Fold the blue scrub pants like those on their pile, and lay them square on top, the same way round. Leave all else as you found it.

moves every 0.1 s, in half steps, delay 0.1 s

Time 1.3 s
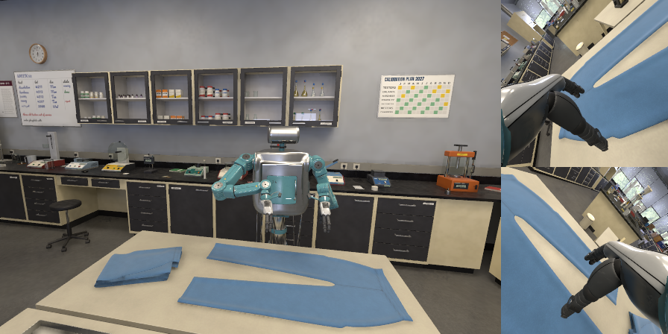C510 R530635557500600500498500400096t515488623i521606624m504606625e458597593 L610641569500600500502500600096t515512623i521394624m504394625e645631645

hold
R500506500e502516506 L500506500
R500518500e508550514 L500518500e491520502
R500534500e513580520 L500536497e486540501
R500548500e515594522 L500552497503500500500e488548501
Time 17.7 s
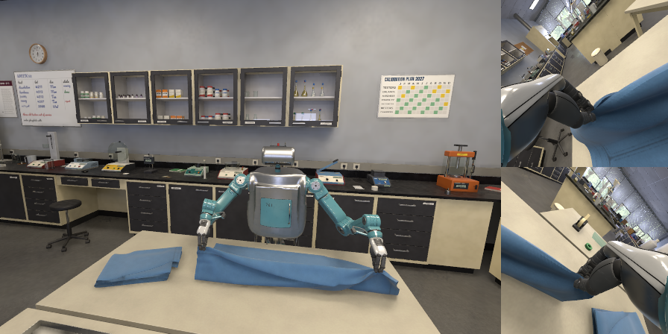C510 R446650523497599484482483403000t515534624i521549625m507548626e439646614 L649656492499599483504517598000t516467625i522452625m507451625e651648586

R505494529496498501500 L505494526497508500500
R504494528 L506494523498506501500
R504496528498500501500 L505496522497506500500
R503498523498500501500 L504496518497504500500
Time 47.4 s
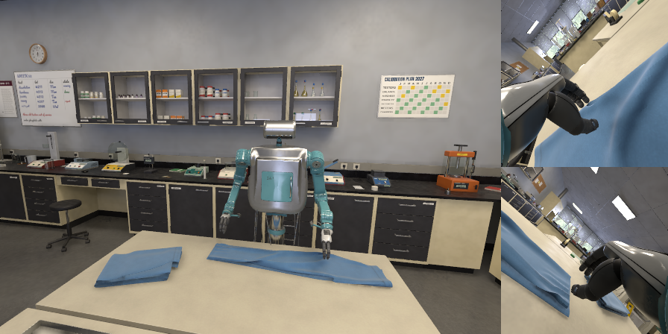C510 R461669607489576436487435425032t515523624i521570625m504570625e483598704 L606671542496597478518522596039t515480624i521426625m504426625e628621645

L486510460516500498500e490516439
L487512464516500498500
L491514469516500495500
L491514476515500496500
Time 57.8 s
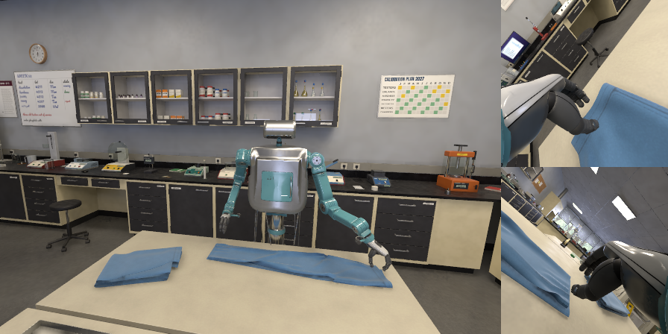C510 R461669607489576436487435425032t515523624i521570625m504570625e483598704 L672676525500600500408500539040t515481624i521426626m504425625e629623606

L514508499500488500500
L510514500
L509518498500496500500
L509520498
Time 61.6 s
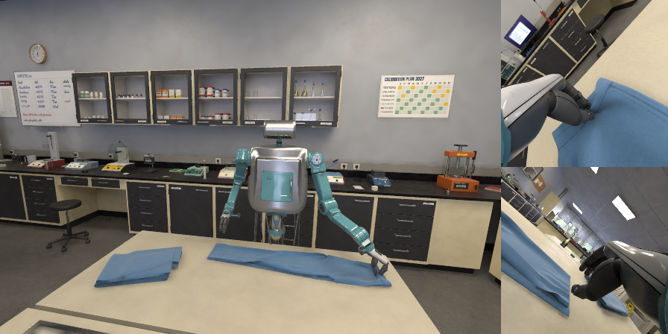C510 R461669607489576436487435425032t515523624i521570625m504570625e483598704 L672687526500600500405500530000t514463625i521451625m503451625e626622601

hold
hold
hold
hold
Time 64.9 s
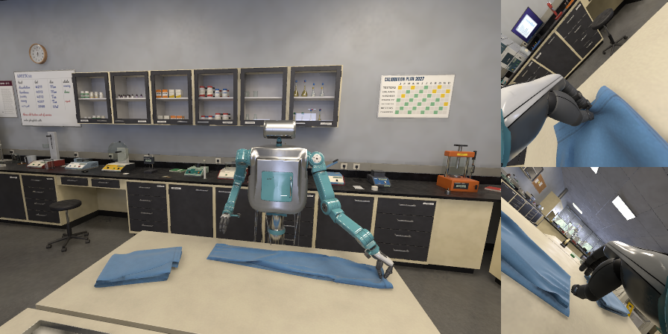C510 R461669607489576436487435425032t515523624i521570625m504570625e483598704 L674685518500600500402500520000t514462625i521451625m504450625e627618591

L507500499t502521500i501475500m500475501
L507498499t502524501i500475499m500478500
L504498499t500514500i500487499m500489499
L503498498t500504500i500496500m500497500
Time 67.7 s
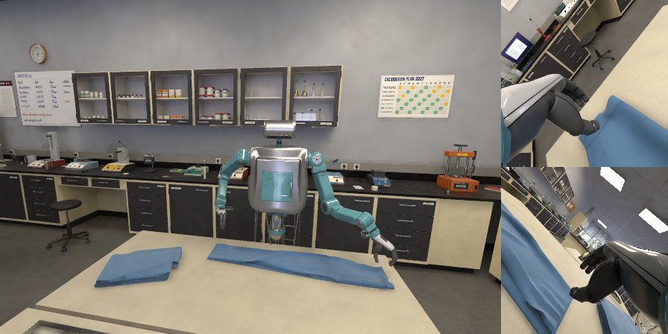C510 R460658599507583444516444419044t515518624i521576625m504576625e451586699 L672663519500600500411500545044t515483624i521424625m504424625e630621601

R497480480505478503500 L461478503500528500500e509506528
R498480478507478502500 L454476503500530500500
R499480476507478502500 L447476504500530500500
R499480476507478502500 L438478503500530500500
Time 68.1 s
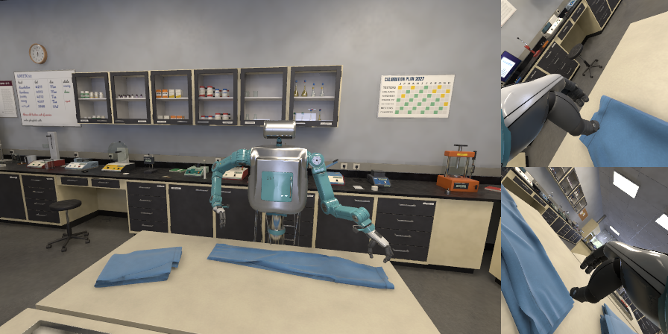C510 R460654595514585450530448420044t515518624i521576625m504576625e438579691 L663658519501600500422501563044t515483624i521424625m504424625e631623607

R499480476507476502500 L431478503501530502500
R499482476507476502500 L426480503501530502500
R497482474507476502500 L421480504501532502500
R498484471507476502500 L417480504500532500500
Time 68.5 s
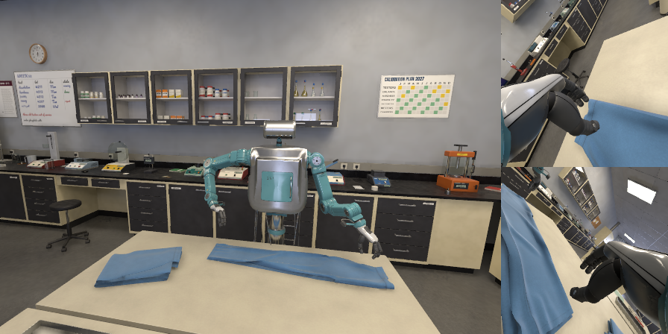C510 R460650590520588457544453424044t515518624i521576625m504576625e426571678 L648654520501600500438500578044t515483624i521424625m504424625e629624610

R498484471507476502500 L413480503500532500500
R498486471507476502500 L410482502501532502500
R501488472507476502500e473468427 L408484503501532502500
R501490472507476502500e480474432 L408486503500532503500
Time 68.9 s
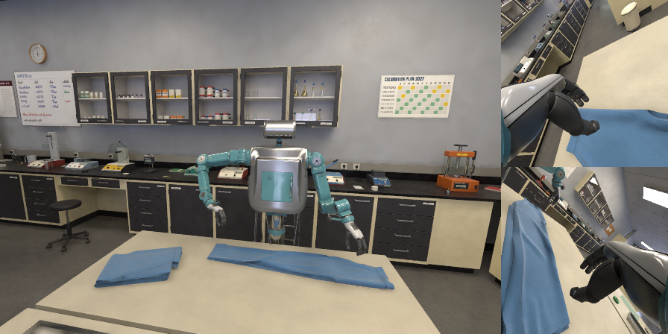C510 R460647585526590465558457431044t515518624i521576625m504576625e418563663 L630650521501600500458500591044t515483624i521424625m504424625e626625612

R499490476505478503500e492494461 L418488503500530500500
R500494477505480503500e501518482 L430490502500526500500
R501496476504480505500 L434490501501524502500
R505496473502478506500 L427492501501528502500
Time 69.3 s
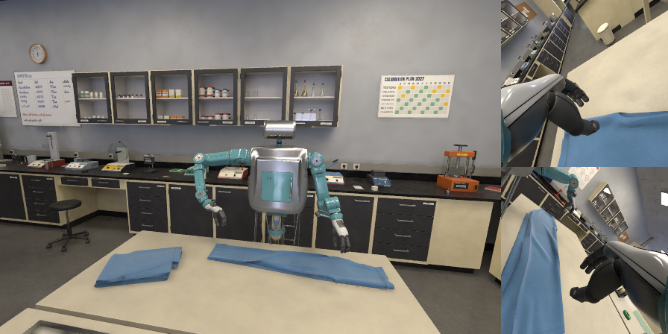C510 R460645580528592474569461439044t515518624i521576625m504576625e417564656 L613647521501600500478500597044t515483624i521424625m504424625e624625611

R508494468501474507500 L419492500501532502500
R512492467502474509500 L418492499500534500500
R514494466502474509500 L418492499500534500500
R518494468502474509500 L416494497501534502500e491496472
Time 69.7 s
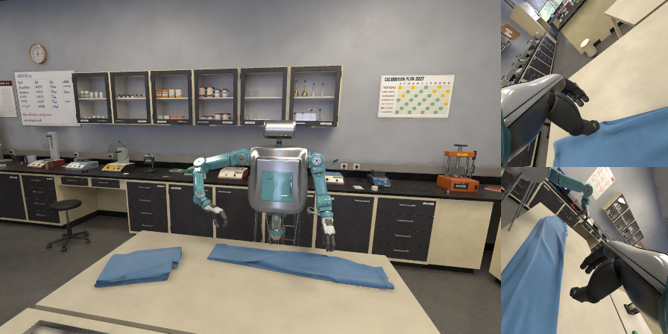C510 R462644574527594480581466453044t515518624i521576625m504576625e418573652 L596645521501600500501500600044t515483624i521424625m504424625e621625607

R520494467502474509500 L415494496503534500500e503490459
R521494465502474509500 L417494494502534499500e505488455
R527494466502474509500 L418494493501532502500e489488457
R528494468502474509500 L417494492501532502500e476490460
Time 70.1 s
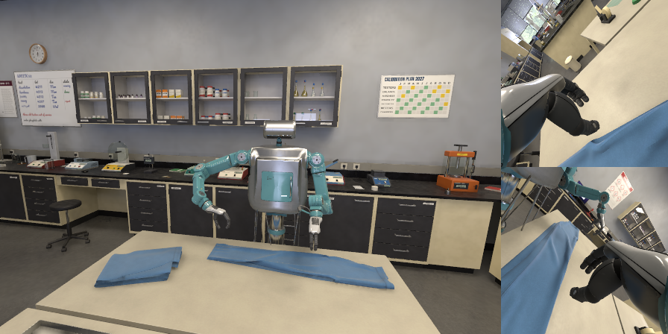C510 R466643567525596486591472469044t515518624i521576625m504576625e421582642 L578644521502600501525498597044t515483624i521424625m504424625e620623598

R530494466501476507500 L414494491501532502500e483484452
R532496467501476507500 L417494492500532500500e488480449
R532496467501476507500 L420496489502530499500e489474445
R532496467501476507500 L420496489503530500500e482472445
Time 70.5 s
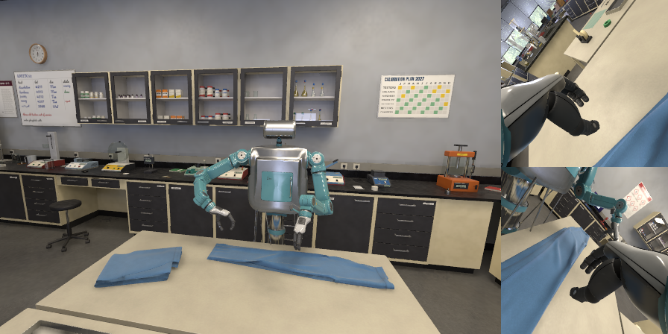C510 R473642560521597491596478486044t515518624i521576625m504576625e425588631 L561643519503600501547497588044t515483624i521424625m504424625e616619588

R532498470501478507500 L420496489501528502500e482470445
R532498470502478509500 L421496491501528502500e484466444
R532498470503480508500 L426496490501528502500e484460441
R532496470502480506500 L427496489501526502500e479456445
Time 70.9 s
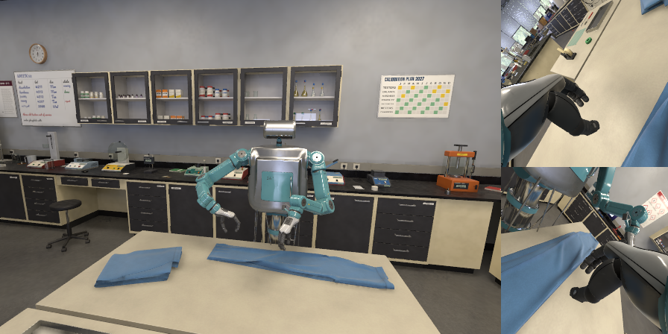C510 R478642555518598495598482500044t515518624i521576625m504576625e429591621 L546642517504600502562496578044t515483624i521424625m504424625e613614579

R533498471501480504500 L429498487501524502500e467462455
R532498472499482506500 L430498489501524502500
R530500474501482507500 L433498492501524502500
R529498475501482507500 L436496490500522500500
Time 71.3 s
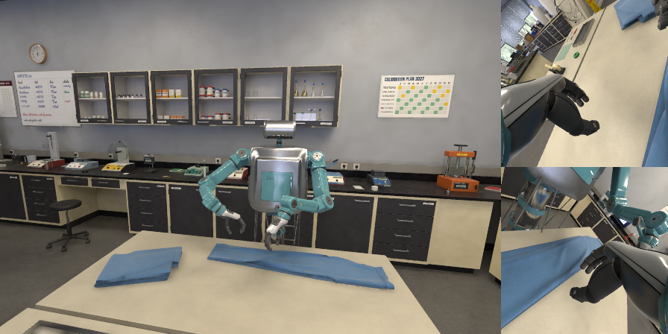C510 R486641548513599499598487516044t515518624i521576625m504576625e438592607 L529642515504600503577495564044t515483624i521424625m504424625e603604568

R527498476501484504500 L440498489500520500500
R525498477501486504500 L444498491500520500500
R524500479501486504500 L447500494500518500500
R522500480501488504500 L449500494500518500500e456464486
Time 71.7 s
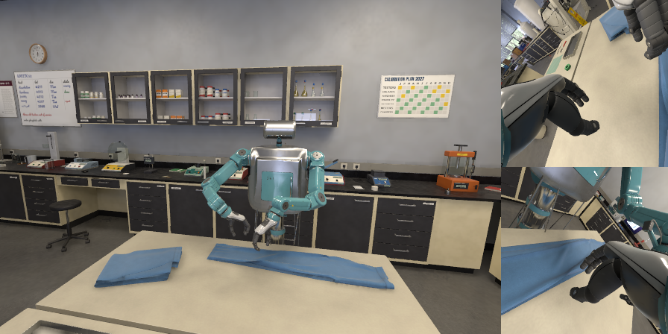C510 R491641543510600501596490527044t515518624i521576625m504576625e445591598 L517642513505600503586494551044t515483624i521424625m504424625e591598565

R519500482500490503500 L459500494500514503500e466464483
R511500491500494503500 L478498495
L492500499500502500500
R501500502
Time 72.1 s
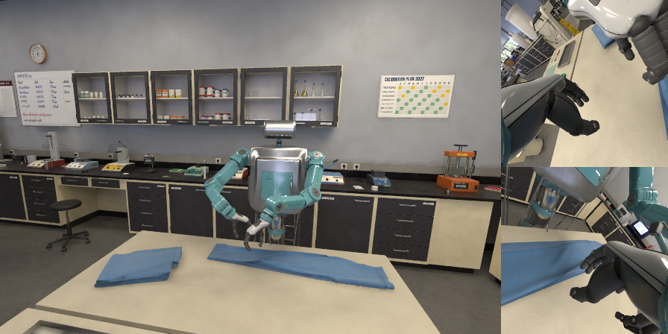C510 R494641540508600502594492533044t515518624i521576625m504576625e448590594 L510642511504600502589495544044t515483624i521424625m504424625e587593563

hold
L502500499
B499500496
B498501485
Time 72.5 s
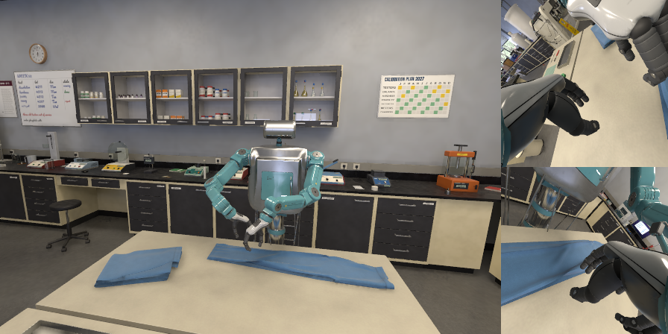C510 R494641540507600502594492533044t515518624i521576625m504576625e448590594 L509642511505600502590494544044t515483624i521424625m504424625e586593563

B497502471
B495502458
B494503448
B493503439
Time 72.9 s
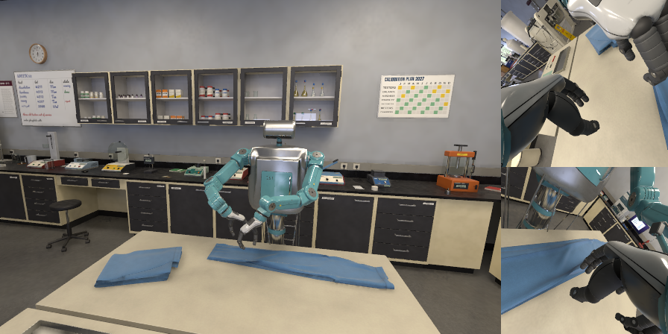C510 R485641548507600501597492523044t515518624i521576625m504576625e444591609 L498642518505600502594494535044t515483624i521424625m504424625e578593561

B493504432
B492504428
B492504427
B492504428
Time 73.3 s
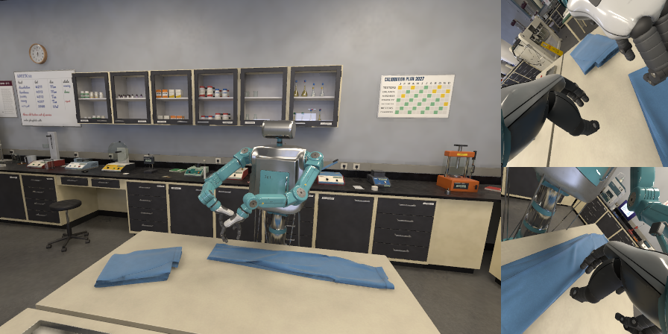C510 R471641564508600500600492505044t515518624i521576625m504576625e442591629 L478642532506600501598494517044t515483624i521424625m504424625e566593560

B492504431
B493503438
B494503447
B495503457
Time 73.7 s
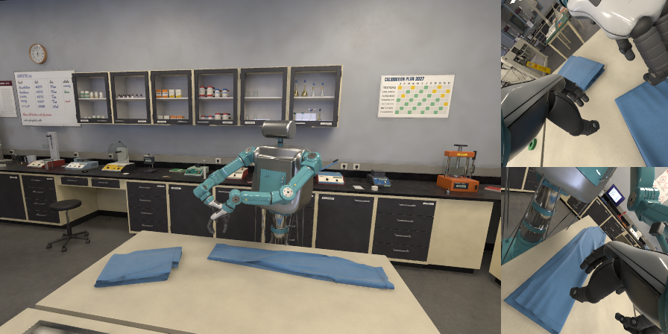C510 R459641588507600498598492482044t515518624i521576625m504576625e446591660 L458642555506600499600494494044t515483624i521424625m504424625e548593562

B497502469
B498501482
hold
hold
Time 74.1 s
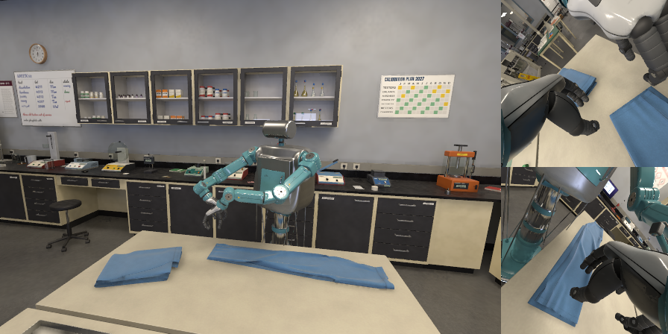C510 R456641597507600497596492474044t515518624i521576625m504576625e448591667 L452642564506600499599494486044t515483624i521424625m504424625e544593563

hold
hold
hold
hold
R500506500 L500506500
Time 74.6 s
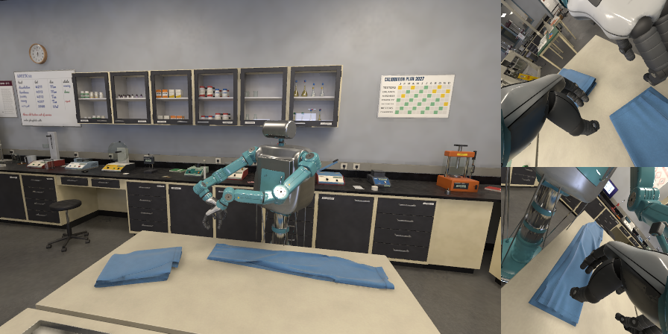C510 R456641597507600498596492474044t515518624i521576625m504576625e448591667 L452642564505600499599494486044t515483624i521424625m504424625e544593563

R500520500e496514501 L500520500e499526506
R500536500e491530502 L500536500e498548507
R500546500e491540502 L500548500e499558506
R499552498e493540501 L497552500e499554506
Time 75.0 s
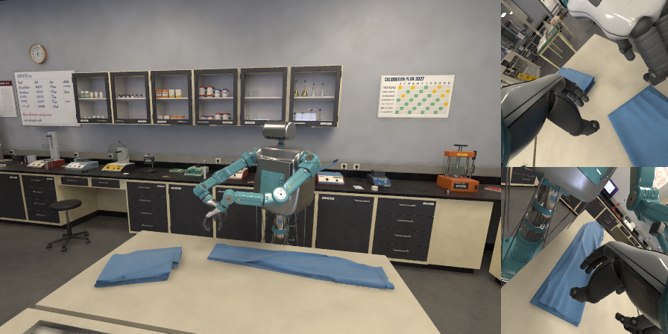C510 R456647597507600498596492474044t515518624i521576625m504576625e447596668 L452647564506600499599494486044t515483624i521424625m504424625e544601564

R500548500e493540501 L498548501e498552504
R498542501e491540502 L500542500e499550498
R500542500e493542501 L500542500e499550498
R500544500e493542501 L502544499e500550500
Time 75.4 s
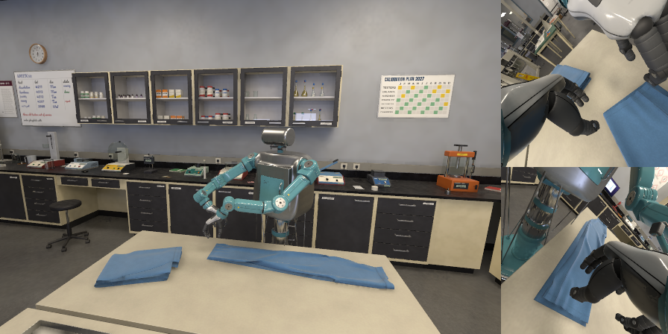C510 R455657597507600498596492474044t515518624i521576625m504576625e445604668 L452657564505600499599495486044t515483624i521424625m504424625e544611565

R500538500e491538502 L500538500e499548498
R500536500e491538502 L500538500e499548498
R500538500e491538502 L500538500e499548498
R500538500e491538502 L500538500e499550498
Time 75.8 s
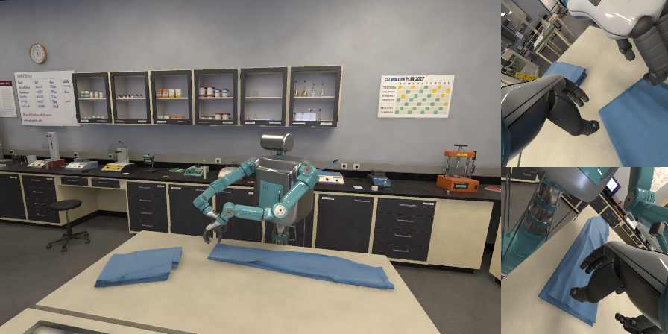C510 R456664597507600497596492474044t515518624i521576625m504576625e444611668 L452665564505600499599494486044t515483624i521424625m504424625e544619565

R500534500e490538503 L500534500e498550497
R500526500e487536503 L500526500e496550495
Re490520503 Le498530497
hold
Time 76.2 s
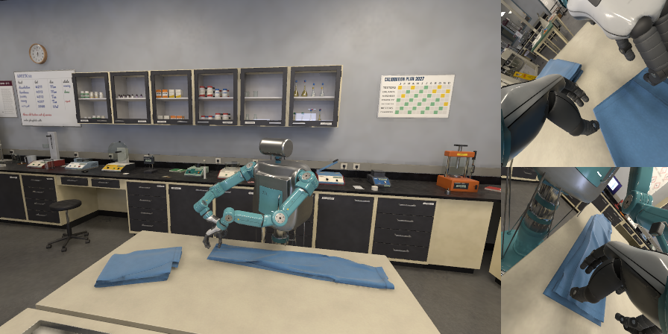C510 R456672597507600498596492474044t515518624i521576625m504576625e441619669 L452672564505600499599494486044t515483624i521424625m504424625e544631564

hold
hold
hold
hold
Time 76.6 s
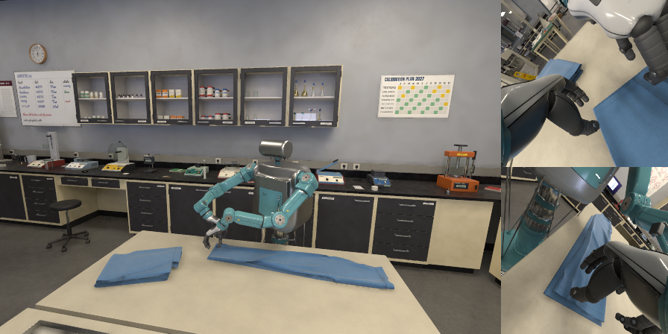C510 R456671597507600497596492474044t515518624i521576625m504576625e441619669 L452672564505600499599495486044t515483624i521424625m504424625e544631564

R498508501 L497508505
R497516505 L493514508
R495522507500498500500 L492520509e494494499
R492524506 L489522509e492490496
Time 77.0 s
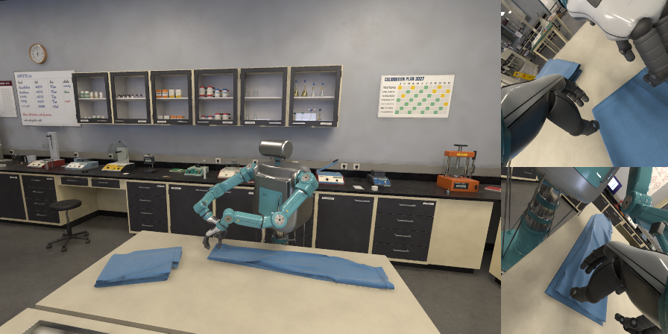C510 R455673597507600497596492474044t515518624i521576625m504576625e441620669 L451673565506600499599494486044t515483624i521424625m504424625e543631565

R494526505500498497500 L488524507e491488495
R495528507500498497500 L489526509e490488497
R495528507 L492526506e492490499
R495528504500498500500 L495528507500502500500e492494503
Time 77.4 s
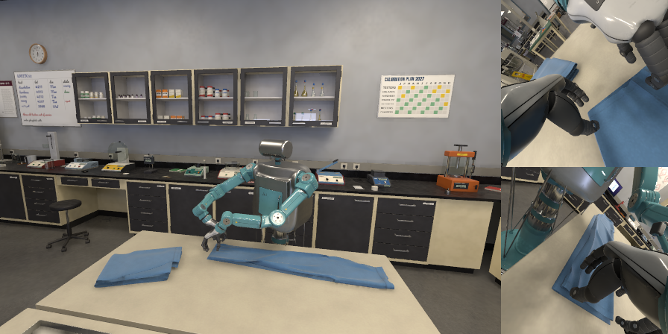C510 R454679599509600498597491476044t515518624i521576625m504576625e443622669 L449679567506600499599494486044t515483624i521424625m504424625e541628564

R497530502 L497528505e492496503
R500528503 L497528502500500500500e492496503
R500526503 L497524502e494496505
R500522500 L498522501e495496504
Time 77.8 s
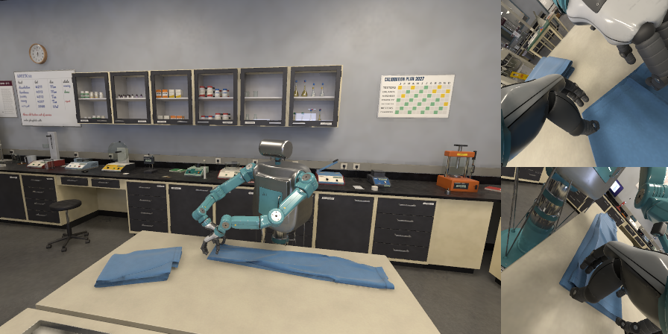C510 R453685599509600498597491477044t515518624i521576625m504576625e444624667 L448685568506600499599494486044t515483624i521424625m504424625e540627565

R500520500 L498520501e496496501
R500516500 L500518500e496498501
R498512501 L500512500e497500500
hold
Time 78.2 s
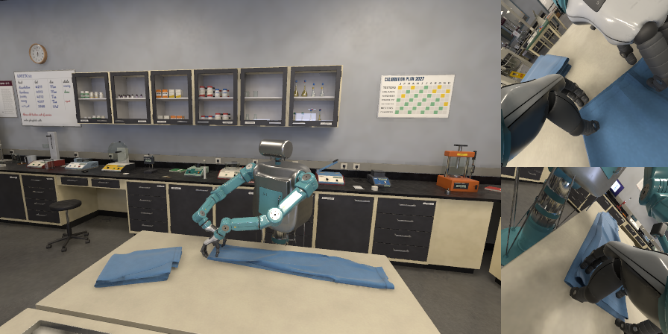C510 R453688599509600498597491477044t515518624i521577625m504576625e445624667 L448688568505600499599495486044t515483624i521424625m504424625e539626565

Rt500499501
Ri501499500 Lt500499500
Rm500500501 Lt500498500
R498508501500500497500t500504500i500495500m500496500 L502508499500500497500t500495500i500504500m500505500
R498508501499500493500
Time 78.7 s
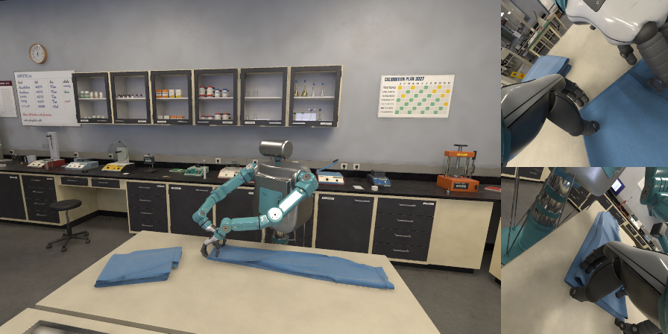C510 R453688599508600498597492477043t515518624i521576625m504576625e445624666 L447688568505600499599495486044t515484624i521425625m504424625e539626565

R501508502498500491500t500504500m500495500 L504508499499500496500t500495500
R504508502498500491500t500504500i500496500m500495500 Lt500495500i500504500m500505500e497492492
R506510501499500493500i500496500m500495500 L506508498501500494500i500504500m500505500
R507510499499500493500t500505500i500496500m500495500 L508508497499500493500t500495500i500504500
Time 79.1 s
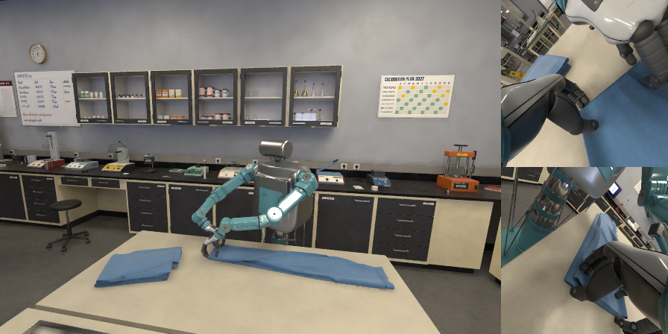C510 R453687599512599497596488476037t515519624i521571625m504570625e445625666 L448688568507600499599493485036t515480624i521428625m504430625e538624564

R510510500499500493500i500496500m500495500 Lt500495500i500504500m500505500e498494494
R510512500499500493500i500496500m500495500 L508508497499500496500t500495500i500504500m500505500
R510512500499500493500t500505500i500496500m500495500 L510508497499500496500t500495500i500504500m500505500
R511512501498500491500t500506500i500496500m500495500 L510508497499500493500t500495500i500504500m500505500e499492493
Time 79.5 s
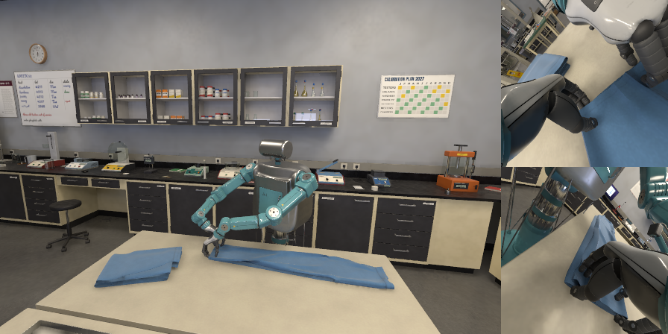C510 R454687599514599497596485476031t515520624i521567625m504565625e445625666 L448688568509600499599491485028t515476625i521431625m504435625e538624563

R511512501i500496500m500495500 L510508497t500494500i500504500m500505500e497488492
R511512501498498491500t500506500i500496500m500495500 L509508495499500493500t500494500i500504501m500506500e496490495
R510512500498498491500t500506500i500495500m500495500 L510508497499500493500t500494500m500506500e496492498
R510514500498500491500t500506500i500495500m500495500 L509508498498500491500t500494499i500505500m500506499e494492499
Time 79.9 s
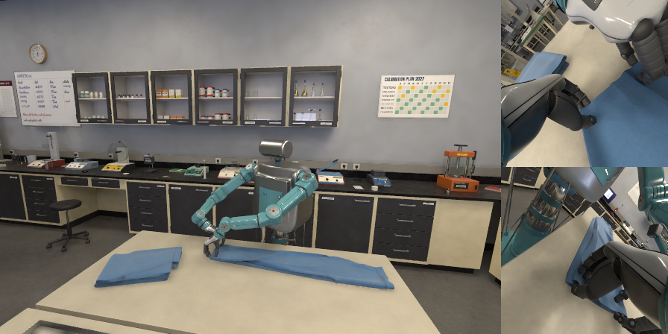C510 R455687599518598495596481477021t515525625i521561625m504558625e446626665 L450688568512599498598488485017t515470625i521435626m504440626e537621561

R510512500498500491500t500506500i500495500m500495500 L510510497498500491500t500494499i500507499m500506499e494492499
R511512501498500491500t500506500i500495500m500495500 L510510497498500491500t500494500i500507500m500506500e494492499
R511512501498500491500t500505500i500495500m500494500 L509508495498500491500i500505500m500505500e494490502
R511512501500500490500t500505500i500495500m500494500 L508508497499500493500t500495500i500504500m500506499e494490502
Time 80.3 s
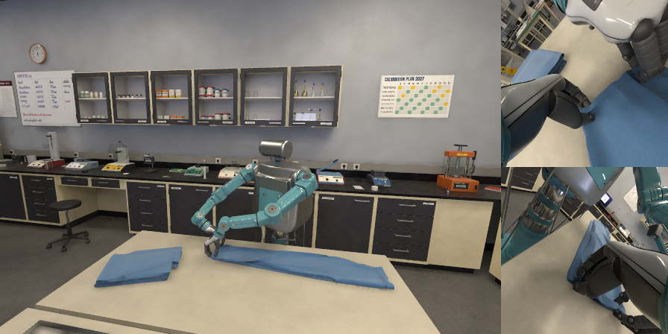C510 R457687598522597494595477477008t515531624i521556626m504553626e447627665 L451688567516599497598484485006t515465625i521442625m504446626e536619561

Rt501505500i500494499m500494499 L508508497499500493500t500493499i500506500m500507499
Rt501505500i500494499 Lt500496499
R506512501t501501500i500494499 L506508498i500507499
Rt501503499i500498499m500498499 L506510498t500495499m500503499
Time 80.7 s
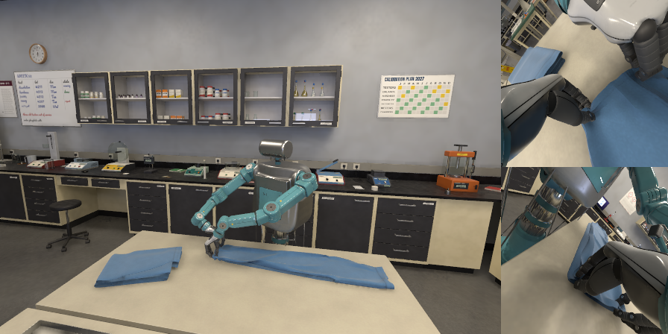C510 R458687598525597493594474477002t514534625i521552626m504549626e447627665 L452688567519598497597481485003t515466626i521445627m504450627e535618561

Rt502514496i499492497m500494497 Lt501483495i499510496m501506497
Rt503525491i498486493m501491495 Lt503472490i498516493m501509495
Rt504532487i498483491m501488494 Lt504465485i498521490m501512493
Ri499483491
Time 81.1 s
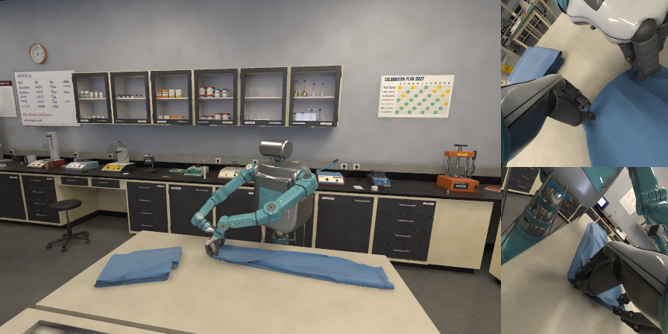C510 R458687598526596493594474477000t513534624i520548625m504548626e447627664 L452688567519598497597480485001t514465625i519447626m504451626e535618561

hold
hold
R501504504m499488493 L504500499
R504496505501500502500 L506494498500500500500m498512493
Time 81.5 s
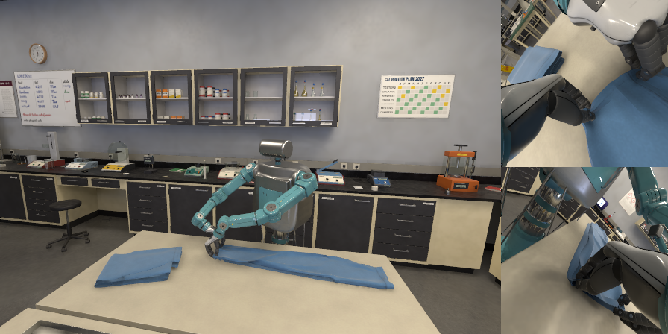C510 R458687598526596493594473477000t512535624i520548624m506549627e447627664 L452688567519598497597480485000t515464625i521447626m507451627e535618561

R507490502502500503500 L508486497500500503500e515496473
R510482500i499484492 L510480497
R512476499500500503500 L513476497
R512474499500500503500t507529487 L513474497501498502500
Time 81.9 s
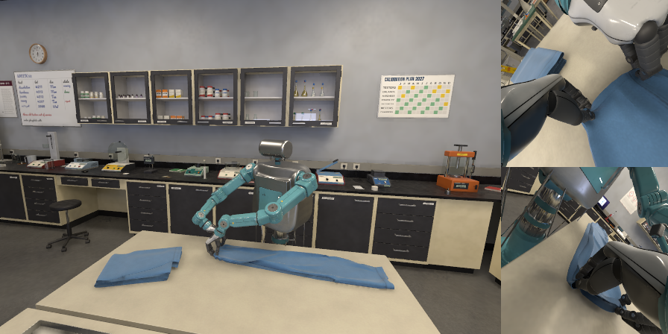C510 R460684598524597494594475477000t511537624i520547624m504548626e446626667 L454685567518598497597481485000t516463625i521447626m506450627e538617556

R514472499502500503500 L513470497501498504500
R519470498502500503500 L518468496501500504500
R523468497501500504500 L522468495
R525466496501500504500 L526466495501500502500
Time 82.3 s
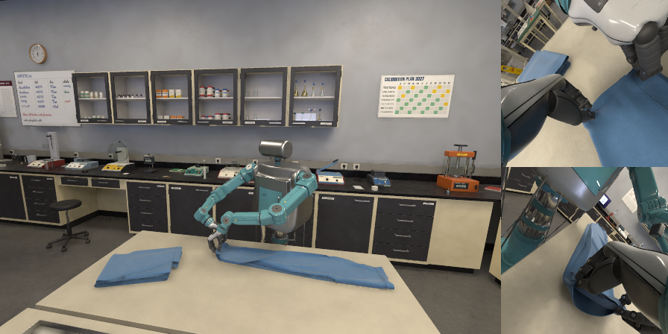C510 R463678598521598495595478477000t512537624i521546624m504548626e444624670 L457678566516599497598484486000t516463625i521447626m506450627e543616549

R529464495501500504500 L529464495501500504500
R533464494 L533464494501500504500
R539464495502500503500 L538464493502500503500
R539464495501500504500 L541466493502500503500
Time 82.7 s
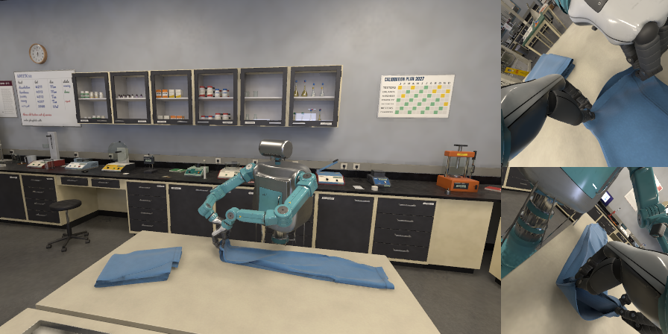C510 R469671596518598495595481477000t512537624i521546624m504548626e443623670 L463671565513599498598487486000t516463625i521447626m506450627e551615541

R541466493501500504500 L541468493
R541470493501500504500 L541470493500500503500e539486469
R542474492 L541472493501500504500
R542476492501500504500 L542476492501500504500
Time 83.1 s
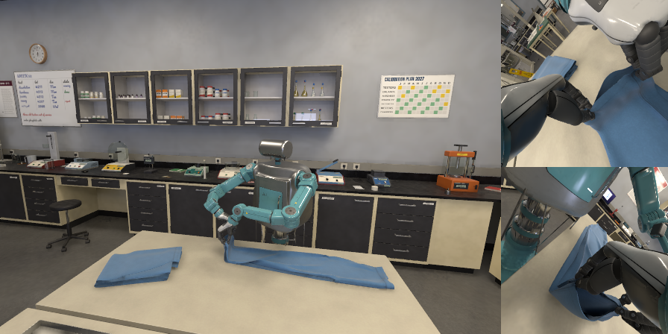C510 R478664595514599496596485477000t512537624i521546624m504548626e443621669 L472664564510600498599490486000t516463625i521447626m506450627e560613535

R543478494502500506500 L542478492501500504500
R543478494 L542480492501502504500
R543480494501498504500 L543482494501500504500
R543482494501500504500 L543484494502500503500
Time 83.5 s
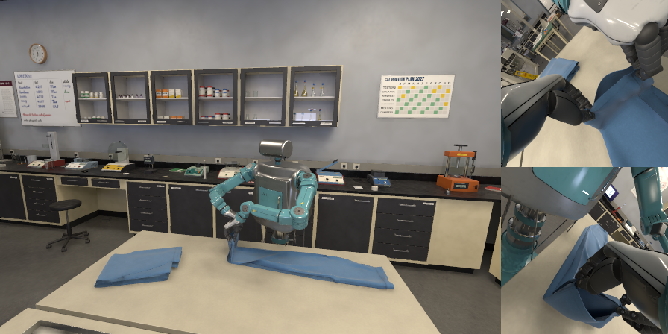C510 R487659594511599497597489476000t511537624i521546624m504548626e443621665 L481659562506600499599494485000t516463625i521447626m506450627e570613530

R542486492501500504500 L542486492502500503500
R541488493501500504500 L539486492501500504500
R538488493501500504500 L538488493501500504500
R536490494 L535490493
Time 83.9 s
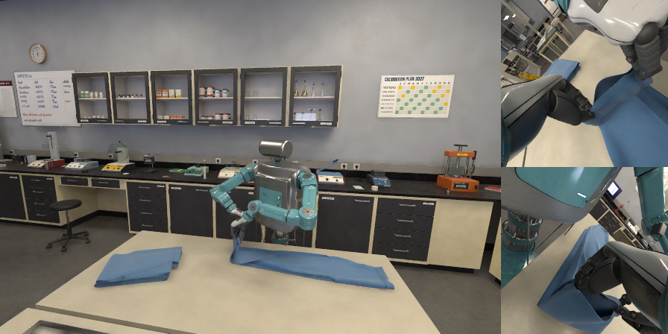C510 R495656592507600498597493477000t511537624i521546624m504548626e444620661 L489656561502600499599498486000t516463625i521447626m506450627e579612527

R532492495501500502500 L532494495501500502500
R526494497501500502500 L528494496500500503500
R516496498501500502500 L516496498
hold
